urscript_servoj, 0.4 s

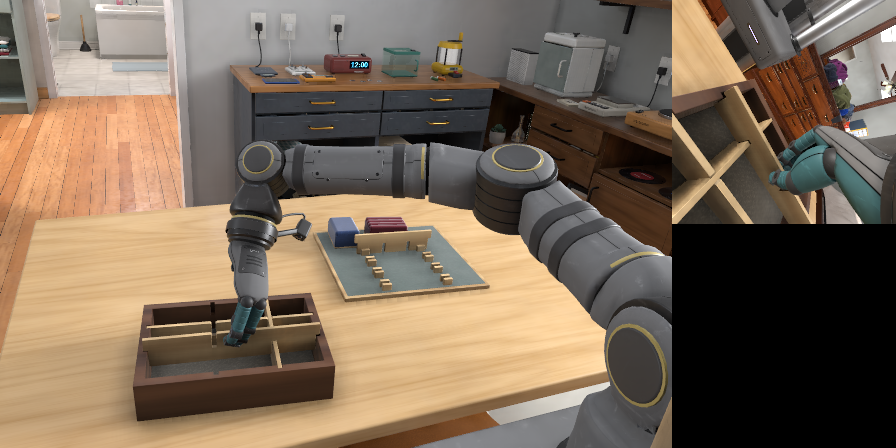R joints 8 78 79 71 -33 85 -123, 395 313 64, 1 33 -95, -99 12 3, 0, tips 13 33 105, 18 46 105, 4 46 105. Torso joints 481. Base. Camera -178 414 503, 84 -33 -43, -34 -94 6
servoj([0.1422, 1.3691, 1.3802, 1.2331, -0.5699, 1.4900, -2.1454])
rq_move(254)
set_thumb([0.013, 0.033, 0.105])
set_index([0.018, 0.046, 0.105])
set_middle([0.004, 0.046, 0.105])
set_torso([0.481])
set_base([0.000, 0.000, 0.0000])

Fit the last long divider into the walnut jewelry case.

servoj([0.1353, 1.3733, 1.3768, 1.2254, -0.5716, 1.4886, -2.1476])
rq_move(255)
set_thumb([0.014, 0.046, 0.100])
set_index([0.017, 0.037, 0.101])
set_middle([0.004, 0.041, 0.102])
